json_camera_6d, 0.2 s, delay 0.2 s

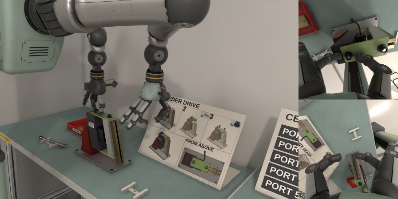R 8 80 928, -6 96 27, -86 9 -50, 30, tips 0 -25 129, 23 99 132, 0 23 131, -23 102 129. L -226 53 1174, -6 96 28, 51 27 -82, 31, tips 0 25 129, 23 -103 129, 0 -23 131, -23 -102 130. Base. Camera 598, 6 -96 -28
{"right": {"position": [0.008, 0.080, 0.928], "rotation": [0.504, 0.265, -0.822, -0.862, 0.091, -0.499], "gripper": 0.030, "thumb": [0.000, -0.025, 0.129], "index": [0.023, 0.099, 0.132], "middle": [0.000, 0.023, 0.131], "ring": [-0.023, 0.102, 0.129]}, "left": {"position": [-0.226, 0.053, 1.174], "rotation": [0.857, -0.096, 0.507, 0.512, 0.270, -0.815], "gripper": 0.031, "thumb": [0.000, 0.025, 0.129], "index": [0.023, -0.103, 0.129], "middle": [0.000, -0.023, 0.131], "ring": [-0.023, -0.102, 0.130]}, "base": [0.000, 0.000, 0.000]}

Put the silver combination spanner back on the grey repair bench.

{"right": {"position": [0.008, 0.080, 0.928], "rotation": [0.504, 0.266, -0.822, -0.862, 0.091, -0.499], "gripper": 0.030, "thumb": [0.000, -0.025, 0.129], "index": [0.023, 0.103, 0.128], "middle": [0.000, 0.023, 0.131], "ring": [-0.023, 0.103, 0.130]}, "left": {"position": [-0.224, 0.035, 1.168], "rotation": [0.857, -0.096, 0.507, 0.512, 0.270, -0.815], "gripper": 0.031, "thumb": [0.000, 0.025, 0.129], "index": [0.023, -0.102, 0.130], "middle": [0.000, -0.023, 0.130], "ring": [-0.023, -0.102, 0.129]}, "base": [0.000, 0.000, 0.000]}
